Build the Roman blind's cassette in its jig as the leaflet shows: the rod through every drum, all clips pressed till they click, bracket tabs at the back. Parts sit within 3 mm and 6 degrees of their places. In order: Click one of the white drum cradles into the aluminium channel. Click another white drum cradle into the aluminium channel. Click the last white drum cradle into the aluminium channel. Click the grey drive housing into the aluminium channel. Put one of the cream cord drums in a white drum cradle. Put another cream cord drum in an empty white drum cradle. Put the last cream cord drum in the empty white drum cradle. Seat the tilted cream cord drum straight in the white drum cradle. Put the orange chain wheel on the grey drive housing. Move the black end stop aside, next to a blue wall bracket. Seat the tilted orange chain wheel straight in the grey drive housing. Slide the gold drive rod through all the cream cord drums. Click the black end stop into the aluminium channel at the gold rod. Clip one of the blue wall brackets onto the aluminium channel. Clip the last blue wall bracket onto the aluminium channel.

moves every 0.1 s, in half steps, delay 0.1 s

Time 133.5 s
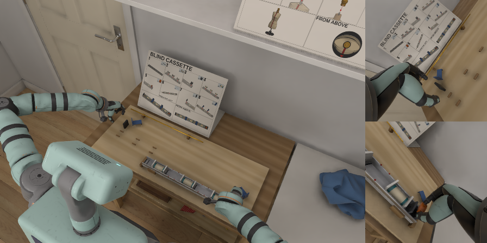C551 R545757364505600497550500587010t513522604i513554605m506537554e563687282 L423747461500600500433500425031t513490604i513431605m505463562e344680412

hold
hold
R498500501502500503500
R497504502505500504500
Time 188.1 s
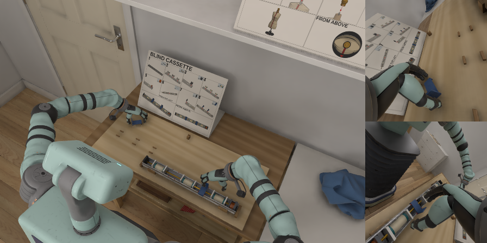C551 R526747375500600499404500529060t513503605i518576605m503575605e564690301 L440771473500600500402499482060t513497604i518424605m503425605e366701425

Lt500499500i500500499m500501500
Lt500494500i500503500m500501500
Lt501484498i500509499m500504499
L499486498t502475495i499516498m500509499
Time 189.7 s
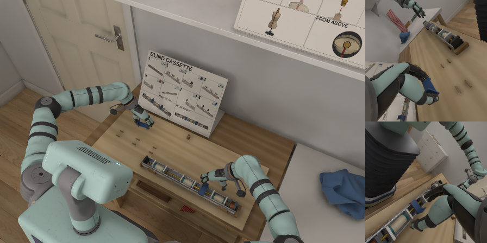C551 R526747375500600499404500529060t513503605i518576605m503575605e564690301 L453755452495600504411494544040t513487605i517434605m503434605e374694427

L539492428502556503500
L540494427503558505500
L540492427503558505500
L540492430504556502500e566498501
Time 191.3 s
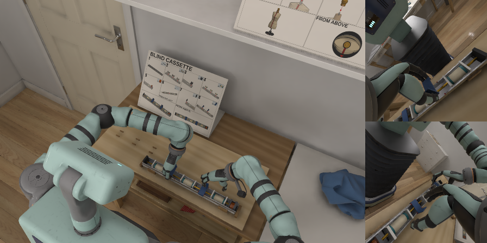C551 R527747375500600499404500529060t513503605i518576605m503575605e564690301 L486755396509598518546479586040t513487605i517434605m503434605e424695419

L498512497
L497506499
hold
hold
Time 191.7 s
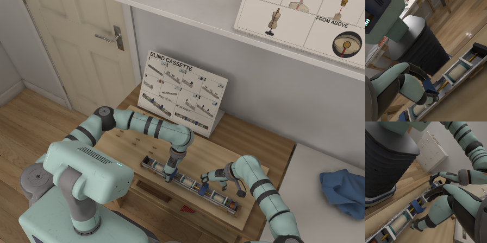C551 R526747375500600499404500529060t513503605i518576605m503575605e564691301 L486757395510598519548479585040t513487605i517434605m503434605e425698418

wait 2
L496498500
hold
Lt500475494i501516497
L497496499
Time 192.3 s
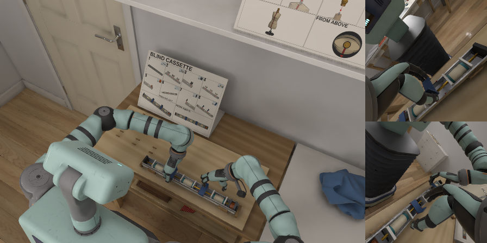C551 R526747375500600499404500529060t513503605i518576605m503575605e564691301 L486757396510598519548479585040t513487605i517434605m503434605e425698418

hold
L497498499
L499506503500502500500t502476494i499515497
L500514504
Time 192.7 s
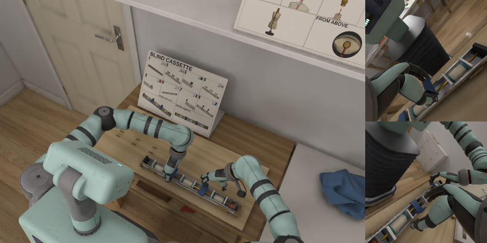C551 R526747375500600499404500529060t513503605i518576605m503575605e564691301 L486758396510598519548479585040t511486605i519434605m504433605e425698418

L499516503499500498500
L498516501t503477494
L500510504
L502504508498500501500
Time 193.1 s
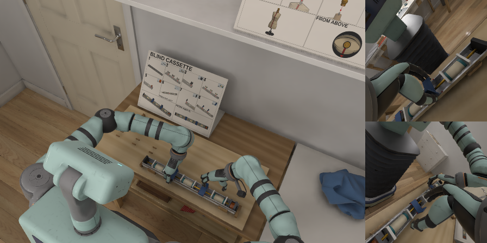C551 R526747375500600499404500529060t513503605i518576605m503575605e564691301 L487762397511598518548479585041t512487604i519434605m504433605e425701417

L501502506490500506500
L501502506483500510500
L502504508479500512500
L501504506479500512500
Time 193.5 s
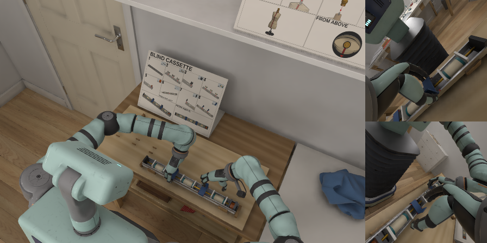C551 R526747375500600499404500529060t513503605i518576605m503575605e564691301 L487763398505600508549490586040t512486604i519434605m504433605e429703415

L499502503487500505500
hold
L498496501500500500500
hold
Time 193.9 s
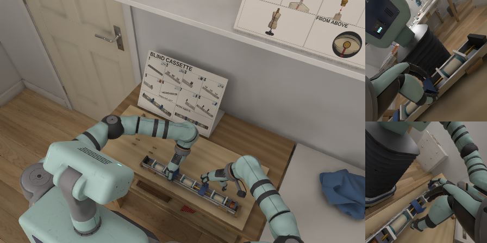C551 R526747375500600499404500529060t513503605i518576605m503575605e564691301 L487763398501600500549500587041t513486604i519433605m504433606e431705414

hold
Lt503477495i499517497e502510496
L498492501
L498488501e502508496
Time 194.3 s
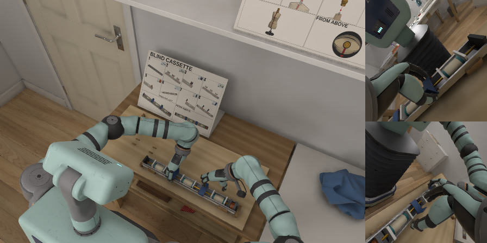C551 R526747375500600499404500529060t513503605i518576605m503575605e564690301 L487763398500600500549500587041t513486604i519433605m504433606e431706413

L498486501e502506496
L498486501e503502498
L497488499
L497492499
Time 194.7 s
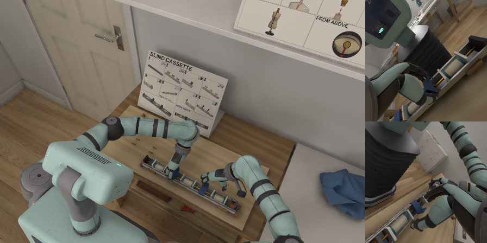C551 R526747375500600499404500529060t513503605i518576605m503575605e564690301 L488761398500600500550500587041t513486604i518433605m504433606e430706413

Lt502477494i499517497m499512497
Lt501481496i499513498
Lt501484497i499511498m500508498
Lt500486497i500510498m500507498
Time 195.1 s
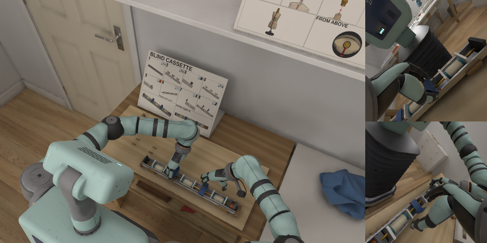C551 R526747375500600499404500529060t513503605i518576605m503575605e564690301 L488761398501600500549500587036t514484605i518436605m503436605e430706414

L497494499t500489498i500508499m501506499
L496484498i500507499m500505499
L495474499t500486498i500508499
L496470500t500481496i500510498m500507498e503492501
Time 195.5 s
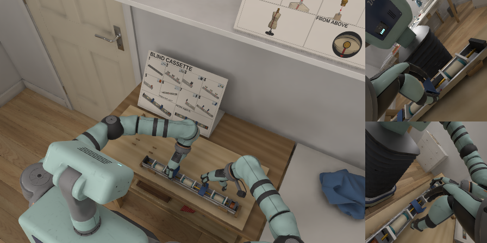C551 R526747375500600499404500529060t513503605i518576605m503575605e564690301 L488759398501600500549500587040t514488605i518436605m503435605e430704414

L497470499t501477495i500512498m501508498e503500498
L499480498t501474494i500514497m501509498e505504497
L497492499t501473493i499516496m500510497
Lt501472493m500511497
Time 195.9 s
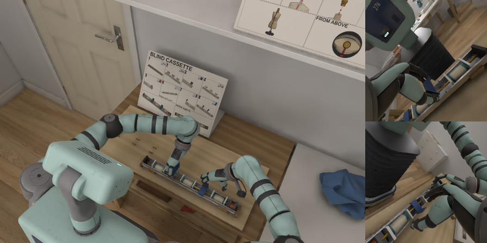C551 R526747375500600499404500529060t513503605i518576605m503575605e564690301 L488754398501600500550500587040t514488605i518435605m503435606e430704414

hold
hold
L495500496502500496500
L492504495504500491500t501473493i500516497
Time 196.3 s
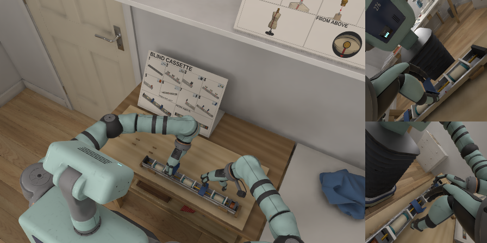C551 R526747375500600499404500529060t513503605i518576605m503575605e564690301 L488754398501600500549499587040t513488605i517435605m503435605e429704415

L489508493507498484500t501474494i500515497m501510497
L487510489510498478500
L487508489509500480500t500475494
L489504493504500488500
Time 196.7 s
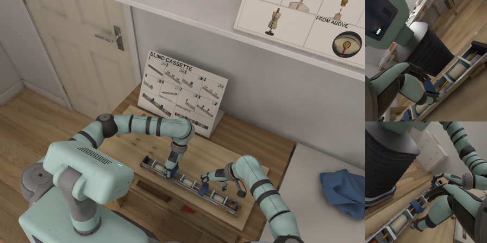C551 R526747375500600499404500529060t513503605i518576605m503575605e564690301 L486757397514599507548487587040t513488605i518435605m503435605e421709419

L493500497501498495500t500476495i500514498m500510498
hold
hold
L497498499t501477495
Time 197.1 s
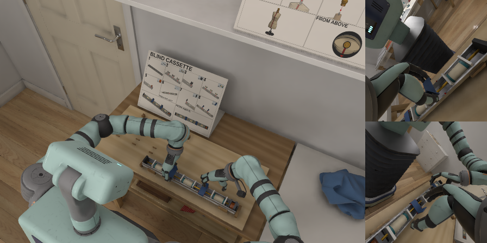C551 R526747375500600499404500529060t513503605i518576605m503575605e564690301 L486757396517598508547484587041t512488605i518435606m503434606e420710419

Li499513497m500510497
Lt502478496
Lm500509498
L500496496499502498500t502476495i500514498m500510498
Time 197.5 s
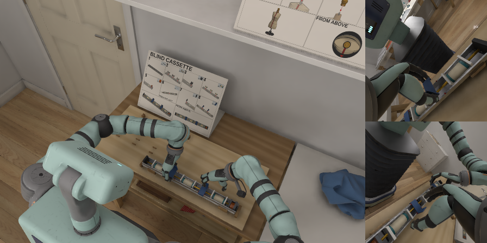C551 R526747375500600499404500529060t513503605i518576605m503575605e564690301 L485758396517598508547484587041t513488605i518435605m503435605e420710419

L500502496t502473493i500515497
L498512497t502472493m501510497
L497518499t502473494
L497518499
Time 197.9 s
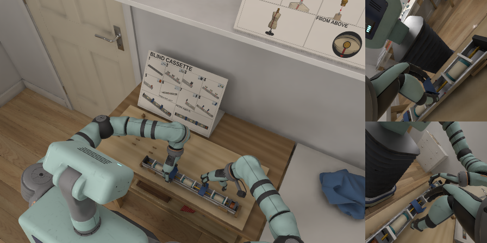C551 R526747375500600499404500529060t513503605i518576605m503575605e564690301 L486760396518598508547485587040t513488605i518435605m504435605e420712418

L499512503
L501506506t502475494i499514497
L502502508497500502500
L503500505486500508500t501476495
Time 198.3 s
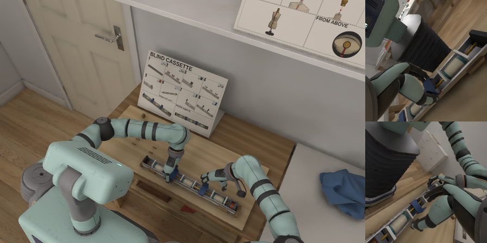C551 R526747375500600499404500529060t513503605i518576605m503575605e564690301 L487763397517598506547486587040t513488605i518435605m504435605e421713418

L502502503479500512500m500510498
L500502504478498513500t502474494i500515497
L499500503482498509500t502475494
L498498501492500502500
